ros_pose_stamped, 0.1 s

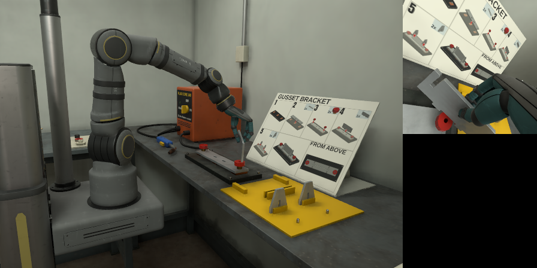R 460 -55 124, -1 0 -100, 84 -54 -1, 1, tips 13 32 104, 18 46 105, 4 47 105. Base. Camera -94 -807 336, 47 86 -21, 88 -47 1
pose: {position: {x: 0.4601, y: -0.0549, z: 0.1242}, orientation: {x: -0.878, y: -0.480, z: 0.003, w: 0.002}}
gripper: {position: 0.0014}
thumb: {thumb_x: 0.0126, thumb_y: 0.0323, thumb_z: 0.1044}
index: {index_x: 0.0179, index_y: 0.0456, index_z: 0.1055}
middle: {middle_x: 0.0039, middle_y: 0.0470, middle_z: 0.1049}
base: {forward: 0.0000, left: 0.0000, turn_left: 0.000}

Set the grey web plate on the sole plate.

pose: {position: {x: 0.4580, y: -0.0204, z: 0.1262}, orientation: {x: -0.830, y: -0.558, z: 0.000, w: 0.005}}
gripper: {position: 0.0000}
thumb: {thumb_x: 0.0145, thumb_y: 0.0468, thumb_z: 0.0988}
index: {index_x: 0.0169, index_y: 0.0363, index_z: 0.1019}
middle: {middle_x: 0.0040, middle_y: 0.0434, middle_z: 0.1032}
base: {forward: -0.0001, left: 0.0001, turn_left: 0.000}
